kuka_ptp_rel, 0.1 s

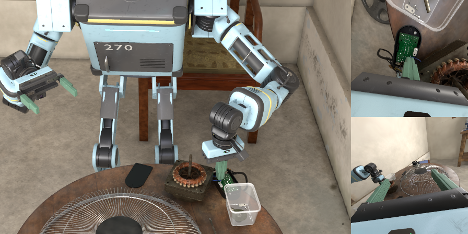R joints 45 24 6 138 -119 60 -9, 508 -191 268, 75 66 -7, 66 -75 -4, 110. L joints 88 44 -54 98 -115 101 64, 539 276 35, 0 0 -100, 35 -94 0, 0. Torso joints 280. Camera 1764 114 1135, -81 2 -59, 0 100 3

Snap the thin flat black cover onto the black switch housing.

L: PTP_REL {A1 -0.15, A2 -0.07, A3 0.52, A4 0.14, A5 -0.08, A6 0.58, A7 3.57}
